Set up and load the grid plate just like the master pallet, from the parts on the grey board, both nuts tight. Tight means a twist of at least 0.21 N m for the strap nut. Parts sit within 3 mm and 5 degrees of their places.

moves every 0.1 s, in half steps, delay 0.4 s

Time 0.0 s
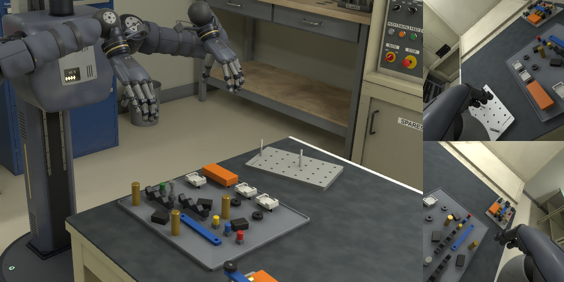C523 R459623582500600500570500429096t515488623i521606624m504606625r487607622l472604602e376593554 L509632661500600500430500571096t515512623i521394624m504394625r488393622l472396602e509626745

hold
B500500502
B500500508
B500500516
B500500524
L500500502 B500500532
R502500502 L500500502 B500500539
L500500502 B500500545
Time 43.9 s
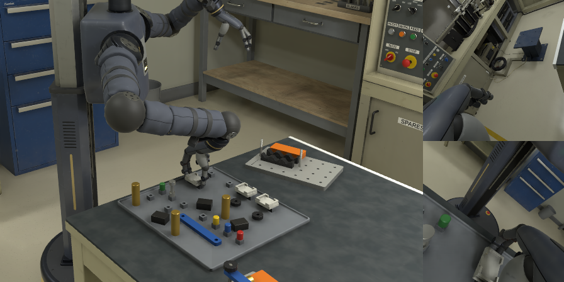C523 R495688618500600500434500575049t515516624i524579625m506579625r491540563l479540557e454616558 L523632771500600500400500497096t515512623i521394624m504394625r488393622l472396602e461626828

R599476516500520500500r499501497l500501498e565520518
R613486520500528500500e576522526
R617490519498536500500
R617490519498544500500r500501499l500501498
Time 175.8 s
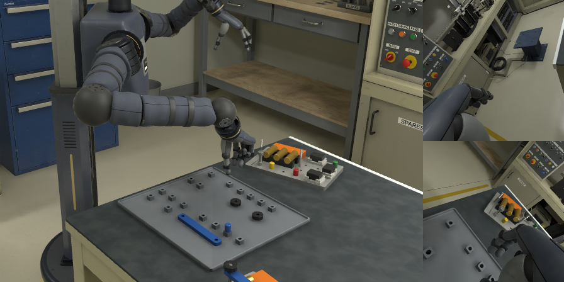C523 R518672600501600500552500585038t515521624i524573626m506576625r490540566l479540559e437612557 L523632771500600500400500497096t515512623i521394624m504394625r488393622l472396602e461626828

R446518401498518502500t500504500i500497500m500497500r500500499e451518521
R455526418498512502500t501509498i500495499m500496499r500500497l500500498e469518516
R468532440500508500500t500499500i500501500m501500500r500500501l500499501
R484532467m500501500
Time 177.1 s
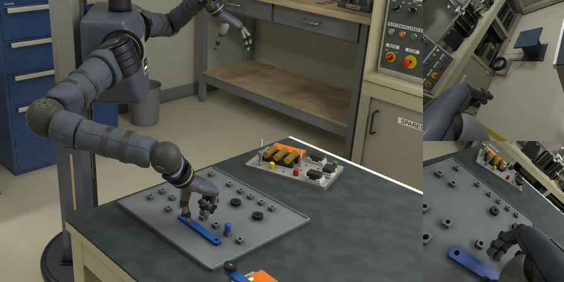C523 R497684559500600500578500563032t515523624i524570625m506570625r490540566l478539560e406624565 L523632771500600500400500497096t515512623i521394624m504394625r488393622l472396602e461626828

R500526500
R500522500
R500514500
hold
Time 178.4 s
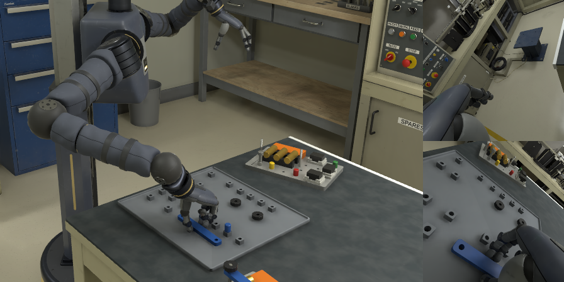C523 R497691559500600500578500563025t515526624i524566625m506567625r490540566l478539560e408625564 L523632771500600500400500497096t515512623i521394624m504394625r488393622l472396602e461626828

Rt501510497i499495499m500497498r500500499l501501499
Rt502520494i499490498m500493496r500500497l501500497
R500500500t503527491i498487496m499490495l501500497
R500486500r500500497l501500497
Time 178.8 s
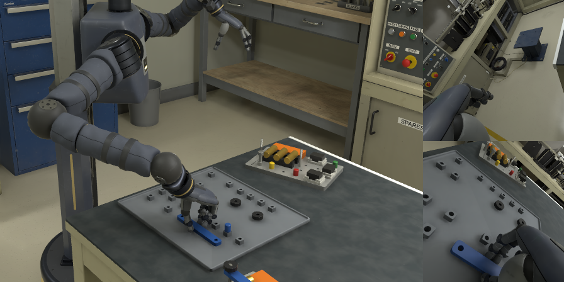C523 R497691559500600500578500563020t515528625i524563626m506563626r490540566l478539560e407625564 L523632771500600500400500497096t515512623i521394624m504394625r488393622l472396602e461626828

R502468504m499489495r500500497l501500497
R511450517t502524491i498487495r500500497
R520436533500498500500r500500497l500500498e500492498
R537438558500496500500e518492491
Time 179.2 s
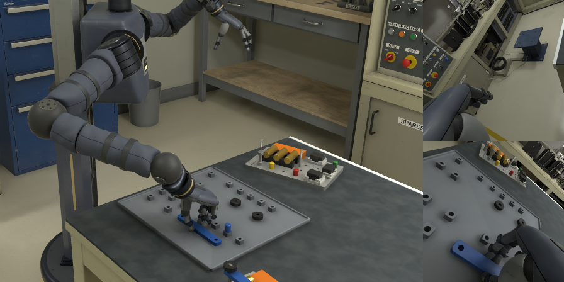C523 R497691559500600500578500563017t515530624i524562625m506562625r490540564l479539557e407625564 L523632771500600500400500497096t515512623i521394624m504394625r488393622l472396602e461626828

R553450581500494500500r500501497l500501498e533486484
R562466595500492500500e547482479
R564478599500492500500e563478476
R564484600500490500500r499501498l500501499e575474476
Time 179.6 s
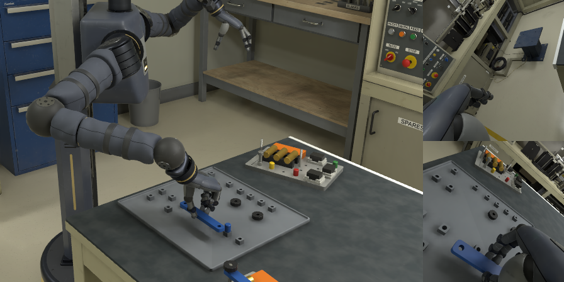C523 R499681563500600500577500564016t515531624i524562625m506562625r490540560l479539554e407623564 L523632771500600500400500497096t515512623i521394624m504394625r488393622l472396602e461626828

R564488600500488500500
R564488600500486500500
R562488601502486500500r500502499l500501499
R564488599502486498500
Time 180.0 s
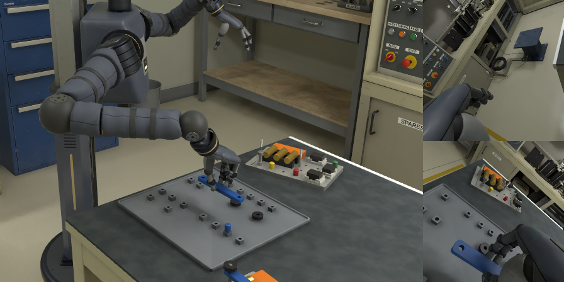C523 R513672585500600500573500568016t515531624i524562625m506562625r490541558l479540552e422617559 L523632771500600500400500497096t515512623i521394624m504394625r488393622l472396602e461626828

R564488599500486498500
R564488600500486498500e615462519
R564488600500488498500e620460533
R564488599500490498500e617462543
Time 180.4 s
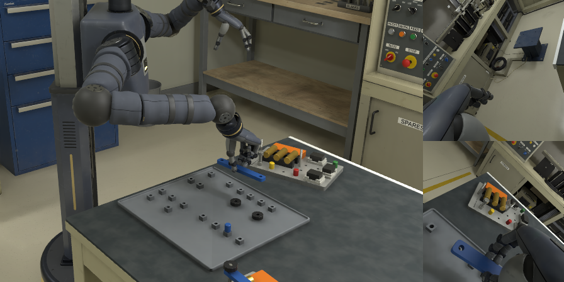C523 R525670605499600500566501575016t515531624i524562625m506562625r490542556l478541551e439611556 L523632771500600500400500497096t515512623i521394624m504394625r488393622l472396602e461626828

R564488599502490498500e607468550
R564490597502492500500
R559494591500496500500
R550504575500498498500
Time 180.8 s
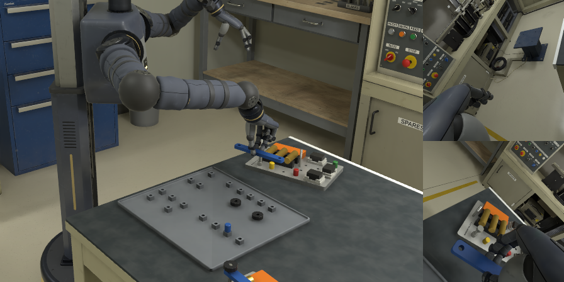C523 R539668628499600499558501581016t515531624i524562625m506562625r490543556l478542551e465602561 L523632771500600500400500497096t515512623i521394624m504394625r488393622l472396602e461626828

R537518556500498498500
R522524531
R509526510
R502516500
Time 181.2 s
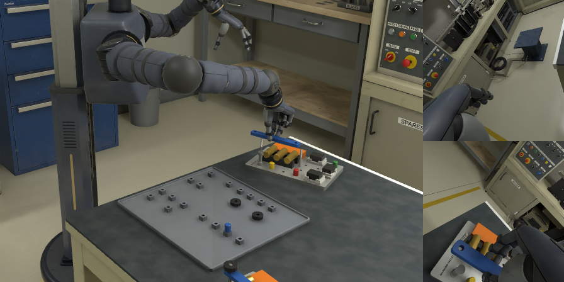C523 R553666650499600500553501585016t515531624i524562625m506562625r490543556l478542551e488597574 L523632771500600500400500497096t515512623i521394624m504394625r488393622l472396602e461626828

hold
hold
hold
hold
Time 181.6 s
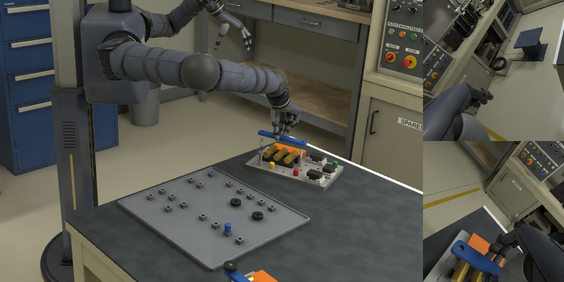C523 R558671658499600499552501585016t515531624i524562625m506562625r490543556l478542551e496598581 L523632771500600500400500497096t515512623i521394624m504394625r488393622l472396602e461626828

R500502500500500498500
R500506500500502496500
R498510500e502490504
R498510500500502498500e504492506
R498510502e504502504
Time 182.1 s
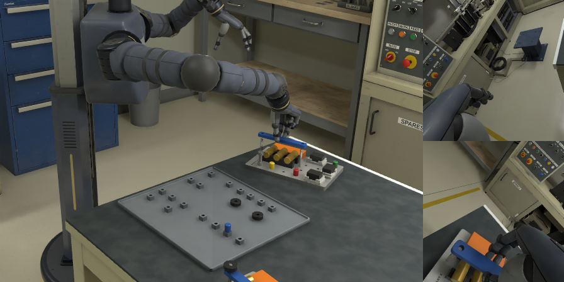C523 R558671658500600500552500585016t515531624i524562625m506562625r490543556l478542551e496599581 L523632771500600500400500497096t515512623i521394624m504394625r488393622l472396602e461626828

R498510500e504506504
R500510500e504506504
R500510500e504506504
R500508500e504504504
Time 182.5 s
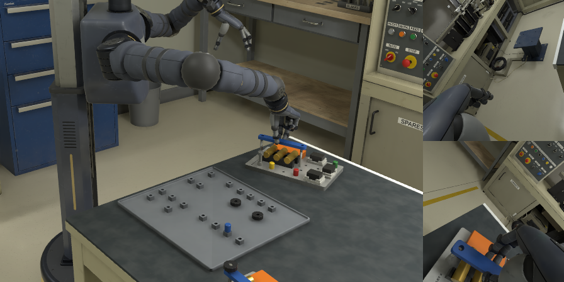C523 R558674658502600499553500584016t515531624i524562625m506562625r490543556l478542551e497598581 L523632771500600500400500497096t515512623i521394624m504394625r488393622l472396602e461626828

R500508500e504504504
R498510500e504506504
R498510500e500506498
R500510500
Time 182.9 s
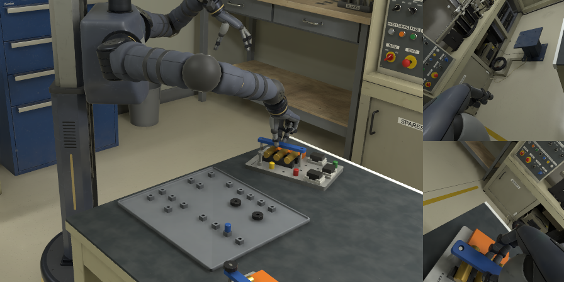C523 R558676658502600499553500584016t515531624i524562625m506562625r490543556l478542551e497599582 L523632771500600500400500497096t515512623i521394624m504394625r488393622l472396602e461626828

R500510498
R500510500
R500506500
hold
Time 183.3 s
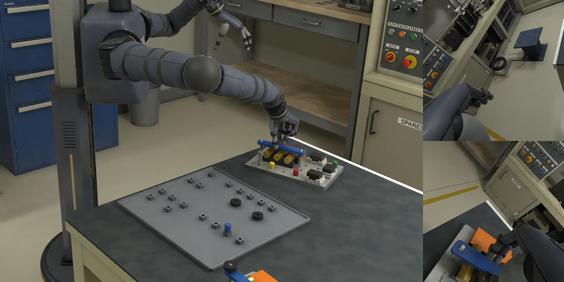C523 R558678658502600499554499584016t515531624i524562625m506562625r490543556l478542551e498600582 L523632771500600500400500497096t515512623i521394624m504394625r488393622l472396602e461626828

hold
Rt502516495i499491497m500492496
R500498500t500504499i500498499m500498499
Rt500499500i500501500m500501500
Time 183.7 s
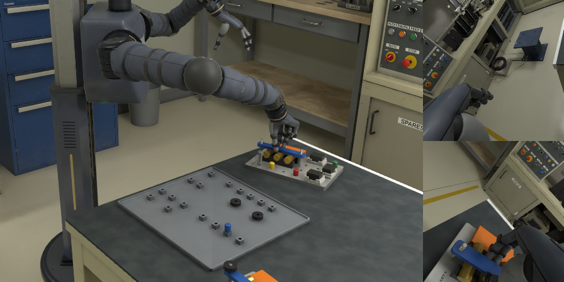C523 R558680658502600499554499584016t515531624i524562625m506562625r490543556l478542551e498601582 L523632771500600500400500497096t515512623i521394624m504394625r488393622l472396602e461625828

R500494500t500498500i500502500m500502500
R500484500t500497500i500503500m500503500
R498474496t500496500i500505500m500505500r500499501l500500501
R487468477r500498504l500498504
R475464455t501499500l500499503
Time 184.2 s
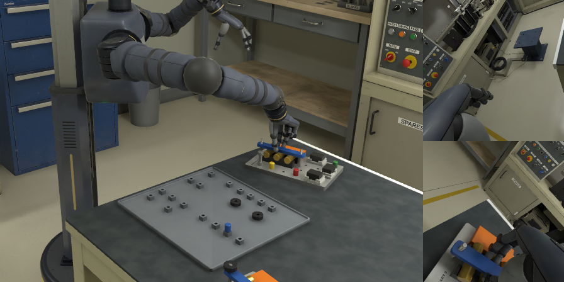C523 R558680658502600499554499584019t514529624i524563625m506563625r490543556l478542551e498601582 L523632771500600500400500497096t515512623i521394624m504394625r488393622l472396602e461626828

R462478428i500501500r500499506l501498505
R451494407l500500503e416506441
R444506397500502502500r500499504l500500503
R444508397r500500502
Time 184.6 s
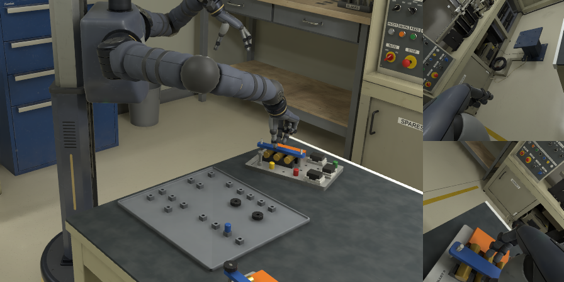C523 R557675656502600499553499584028t514525624i524568625m506568625r490542557l478541552e495599579 L523632771500600500400500497096t515512623i521394624m504394625r488393622l472396602e461626828

R446510397r500500502l501500502
R444510397500500502500r500500502
R444510397500502504500
R446510397l500499501
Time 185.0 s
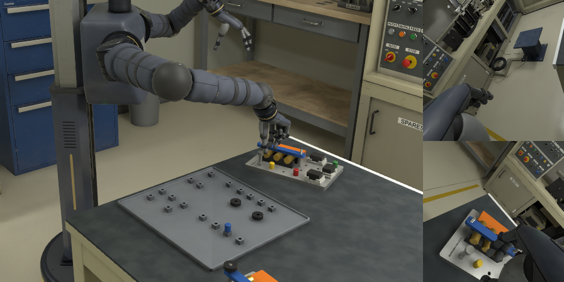C523 R547673637502600499554499584029t515525624i524568625m506569625r490540563l478540557e477601567 L523632771500600500400500497096t515512623i521394624m504394625r488393622l472396602e461626828

R448512401
R451516409500500502500
R460524426
R471532446
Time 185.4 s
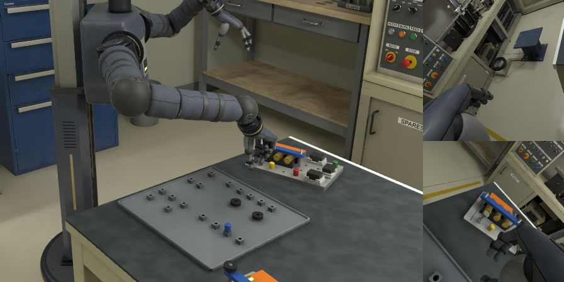C523 R535675614501600500555499584029t515525624i524568625m506569625r490540566l479540559e455608558 L523632771500600500400500497096t515512623i521394624m504394625r488393622l472396602e461626828

R486532469
R495528488
R498516498
R500504502
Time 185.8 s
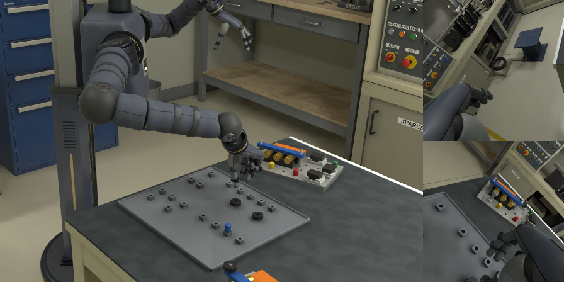C523 R525678594501600500555499583029t515525624i524568625m506569625r490540566l478539560e439611556 L523632771500600500400500497096t515512623i521394624m504394625r488393622l472396602e461626828

R500500502
hold
R500502500t500496500i500504500m500504500
R502508502t500494500i500506500m500506500
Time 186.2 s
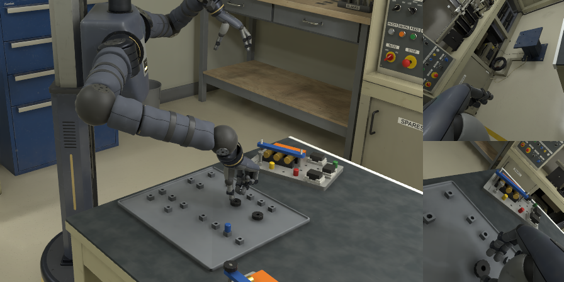C523 R523684590500600500555500583029t515525624i524568625m506569625r490540566l478539560e438612556 L523632771500600500400500497096t515512623i521394624m504394625r488393622l472396602e461626828

R502516502
R502524502
R500526500
R500520500
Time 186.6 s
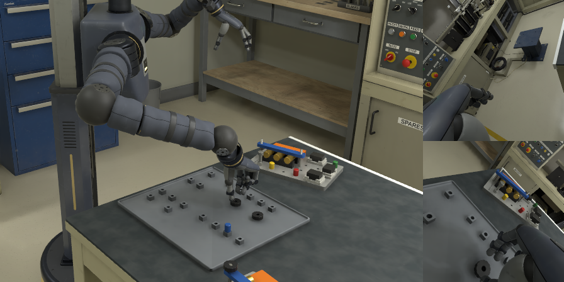C523 R523685590500600500555500583033t515523624i524571625m506571625r490540566l478539560e438612556 L523632771500600500400500497096t515512623i521394624m504394625r488393622l472396602e461626828

R500514500
hold
hold
hold
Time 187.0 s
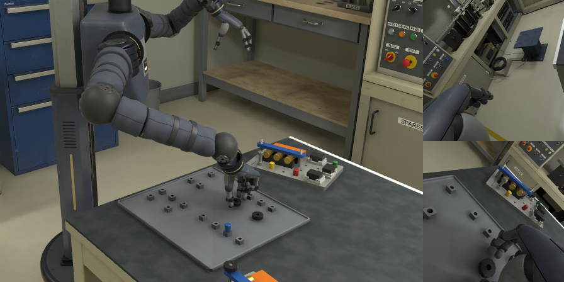C523 R523690590500600500555500583040t515519624i524574625m506575625r490540566l478539560e440611556 L523632771500600500400500497096t515512623i521394624m504394625r488393622l472396602e461626828

Rt500506500i500495500m500495500
hold
Ri500495500m500495500
Rt500504500i500495500m500495500
Rt500504500i500495500m500495500
Rt500504500i500495500m500495500
